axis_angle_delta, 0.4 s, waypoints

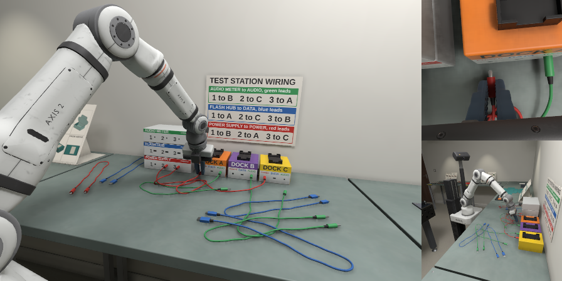R 700 -58 31, 39 8 -92, 18 -98 -1, 10. Base. Camera -42 -416 324, 90 39 -20, 40 -92 4

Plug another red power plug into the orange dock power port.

position: 0.9 0.0 0.1; rotation: -0.12 -0.99 0.06 0.1; gripper: 0.0
base: 0.0 0.0 0.0
